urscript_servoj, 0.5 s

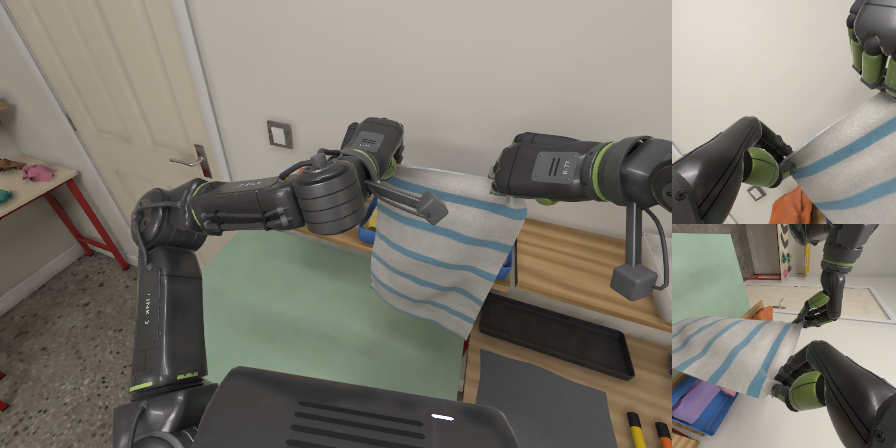R joints 111 32 -50 92 90 -85 -40, 484 -86 647, 77 0 -64, -1 100 -1, 0, tips 19 39 124, 21 56 126, 4 49 126, -12 47 121, -27 49 109. L joints 120 33 -67 113 50 -97 68, 486 97 643, 67 0 -74, -74 0 -67, 0, tips 17 -37 125, 25 -51 126, 4 -51 127, -12 -47 121, -28 -50 110. Torso joints 452. Base. Camera 29 4 923, 69 28 -67, 38 -93 0
servoj([1.9457, 0.5649, -0.8712, 1.6135, 1.5691, -1.4774, -0.7036]) # right
rq_move(255) # right
set_thumb([0.019, 0.039, 0.124]) # right
set_index([0.021, 0.056, 0.126]) # right
set_middle([0.004, 0.049, 0.126]) # right
set_ring([-0.012, 0.047, 0.121]) # right
set_little([-0.027, 0.049, 0.109]) # right
servoj([2.0879, 0.5801, -1.1643, 1.9649, 0.8738, -1.6986, 1.1847]) # left
rq_move(255) # left
set_thumb([0.017, -0.037, 0.125]) # left
set_index([0.025, -0.051, 0.126]) # left
set_middle([0.004, -0.051, 0.127]) # left
set_ring([-0.012, -0.047, 0.121]) # left
set_little([-0.028, -0.050, 0.110]) # left
set_torso([0.452])
set_base([0.000, 0.000, 0.0000])

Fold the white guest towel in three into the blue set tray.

set_thumb([0.017, 0.060, 0.115]) # right
set_index([0.020, 0.042, 0.121]) # right
set_middle([0.004, 0.042, 0.122]) # right
set_little([-0.028, 0.049, 0.109]) # right
servoj([2.0878, 0.5805, -1.1638, 1.9646, 0.8744, -1.6988, 1.1832]) # left
set_thumb([0.017, -0.062, 0.115]) # left
set_index([0.020, -0.036, 0.119]) # left
set_middle([0.005, -0.043, 0.123]) # left
set_little([-0.028, -0.049, 0.110]) # left
set_base([0.000, 0.000, -0.0002])
